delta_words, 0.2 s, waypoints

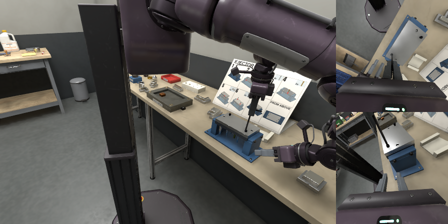R 345 443 484, -50 57 65, 86 28 42, 26. L 314 318 566, 0 100 0, 44 0 90, 5. Base. Camera 510, 0 49 87, 100 -1 0

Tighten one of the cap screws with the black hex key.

R right 0 L right 1 away 1 ccw 24 close 1 B500500500
